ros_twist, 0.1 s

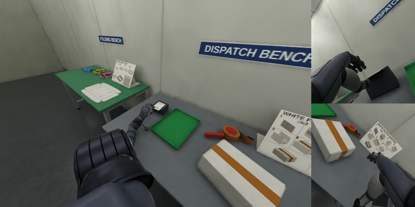R 441 -259 1053, 0 0 -100, 87 50 0, 96, tips 15 -32 110, 21 125 111, 4 126 112, -12 126 108, -30 121 88. L 447 690 850, 85 37 -37, -34 -15 -93, 31, tips 15 -24 124, 21 -70 125, 4 -70 126, -13 -71 122, -28 -73 109. Base. Head 58 35. Camera 96 75 1421, 43 69 -58, 85 -53 0

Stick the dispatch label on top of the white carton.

right_twist: {linear: {x: 0.000, y: 0.000, z: 0.000}, angular: {x: 0.00, y: 0.00, z: 0.00}}
right_gripper: {position: 0.096}
right_thumb: {thumb_x: 0.000, thumb_y: 0.000, thumb_z: 0.000}
right_index: {index_x: 0.000, index_y: 0.000, index_z: 0.000}
right_middle: {middle_x: 0.000, middle_y: 0.000, middle_z: 0.000}
right_ring: {ring_x: 0.000, ring_y: 0.000, ring_z: 0.000}
right_little: {little_x: 0.000, little_y: 0.000, little_z: 0.000}
left_twist: {linear: {x: 0.022, y: -0.049, z: -0.006}, angular: {x: 0.00, y: 0.01, z: 0.47}}
left_gripper: {position: 0.031}
left_thumb: {thumb_x: 0.000, thumb_y: 0.000, thumb_z: 0.000}
left_index: {index_x: 0.000, index_y: 0.000, index_z: 0.000}
left_middle: {middle_x: 0.000, middle_y: 0.000, middle_z: 0.000}
left_ring: {ring_x: 0.000, ring_y: 0.000, ring_z: 0.000}
left_little: {little_x: 0.000, little_y: 0.000, little_z: 0.000}
cmd_vel: {linear: {x: 0.000, y: 0.000}, angular: {z: 0.00}}
head: {pan: 0.00, tilt: 0.00}
